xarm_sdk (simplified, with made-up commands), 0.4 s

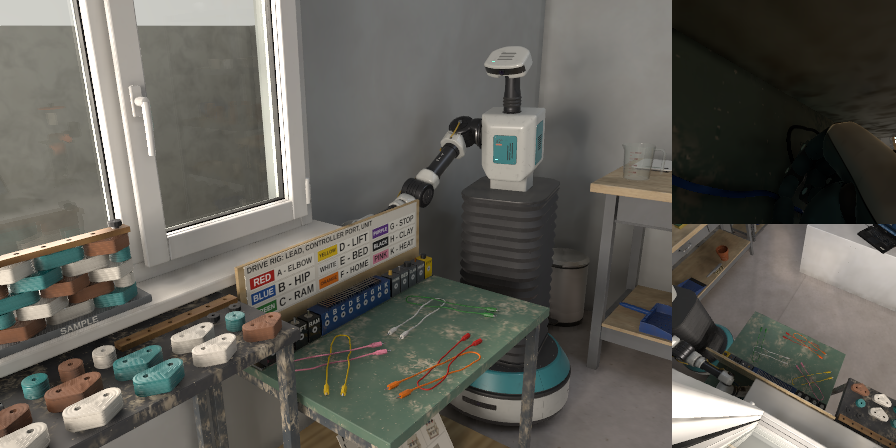R 709 -368 -2, 32 -35 -88, 75 67 0, 0, tips 18 37 105, 20 50 105, 7 44 72, -10 40 63, -21 39 57. Base. Camera 2126 575 783, -80 -52 -30, -54 84 -4
arm.set_servo_cartesian([709.2, -367.8, -1.9, 179.8, 28.3, 131.6])
arm.set_gripper_position(0)
arm.move_thumb(17.8, 37.4, 104.6)
arm.move_index(19.7, 50.2, 105.2)
arm.move_middle(6.7, 43.6, 71.8)
arm.move_ring(-9.9, 40.0, 63.4)
arm.move_little(-21.0, 39.3, 57.2)
base.move(0.0, 0.0, 0.0)

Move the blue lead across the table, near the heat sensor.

arm.set_servo_cartesian([708.3, -368.1, -2.5, 180.0, 28.3, 131.7])
arm.move_thumb(20.7, 60.0, 90.3)
arm.move_index(23.7, 31.1, 91.7)
arm.move_middle(6.7, 43.6, 66.9)
arm.move_ring(-9.9, 40.0, 58.8)
arm.move_little(-21.0, 39.5, 54.5)
